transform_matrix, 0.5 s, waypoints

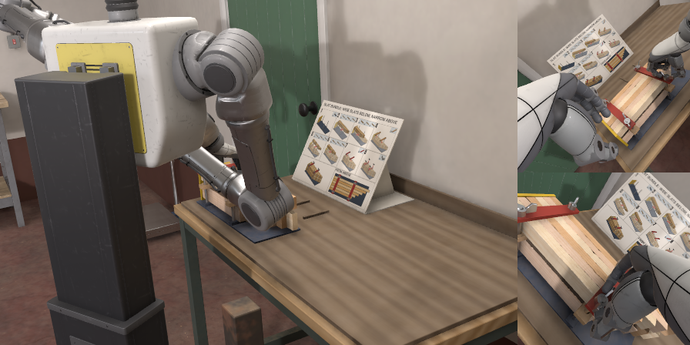R 471 88 141, 1 0 -100, 98 -19 1, 12, tips 16 30 122, 18 71 124, 7 47 80, -11 43 71. L 521 340 314, -7 -7 -99, -66 75 0, 40, tips 14 -23 135, 24 -79 136, 6 -79 135, -11 -79 132. Base. Camera -868 -929 716, 79 54 -31, 54 -84 -8
right matrix: 0.195 0.981 0.006 0.471 0.981 -0.195 0.005 0.088 0.006 0.005 -1.000 0.141; gripper: 0.012; thumb: 0.016 0.030 0.122; index: 0.018 0.071 0.124; middle: 0.007 0.047 0.080; ring: -0.011 0.043 0.071
left matrix: -0.751 -0.656 -0.074 0.521 -0.653 0.755 -0.067 0.340 0.100 -0.002 -0.995 0.314; gripper: 0.040; thumb: 0.014 -0.023 0.135; index: 0.024 -0.079 0.136; middle: 0.006 -0.079 0.135; ring: -0.011 -0.079 0.132
base: 0.000 0.000 0.000

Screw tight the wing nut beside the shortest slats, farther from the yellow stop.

right matrix: 0.304 0.953 0.001 0.471 0.953 -0.304 -0.003 0.088 -0.003 0.002 -1.000 0.140; gripper: 0.000; thumb: 0.017 0.034 0.121; index: 0.017 0.069 0.123
left matrix: -0.751 -0.656 -0.075 0.521 -0.653 0.755 -0.068 0.340 0.101 -0.002 -0.995 0.314; thumb: 0.014 -0.022 0.134; middle: 0.006 -0.078 0.135
